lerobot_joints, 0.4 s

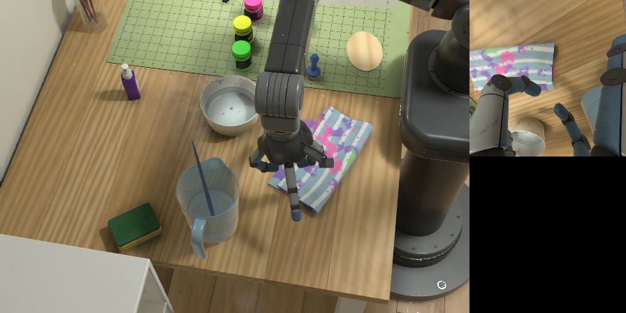R joints 18 79 94 107 106 -92 -107, 358 298 100, -7 -2 -100, 95 29 -7, 34, tips 0 -25 132, 113 0 130, 0 25 132, -114 0 129. Camera 278 918 1226, 15 -48 -86, -98 -19 -6
{"j1.pos": 17.6, "j2.pos": 78.8, "j3.pos": 94.0, "j4.pos": 106.6, "j5.pos": 105.6, "j6.pos": -91.7, "j7.pos": -107.4, "grip.pos": 23, "thumb_x.pos": 0.0, "thumb_y.pos": -25.0, "thumb_z.pos": 132.4, "index_x.pos": 113.4, "index_y.pos": -0.3, "index_z.pos": 130.3, "middle_x.pos": 0.0, "middle_y.pos": 25.2, "middle_z.pos": 132.3, "ring_x.pos": -114.3, "ring_y.pos": -0.1, "ring_z.pos": 129.4}

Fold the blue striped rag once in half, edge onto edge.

{"j1.pos": 18.5, "j2.pos": 81.8, "j3.pos": 88.5, "j4.pos": 107.9, "j5.pos": 101.1, "j6.pos": -87.2, "j7.pos": -108.0, "grip.pos": 23, "thumb_x.pos": 0.0, "thumb_y.pos": -25.2, "thumb_z.pos": 132.5, "index_x.pos": 114.7, "index_y.pos": -0.3, "index_z.pos": 129.5, "middle_x.pos": 0.3, "middle_y.pos": 25.2, "middle_z.pos": 132.8, "ring_x.pos": -114.9, "ring_y.pos": -0.2, "ring_z.pos": 129.5}
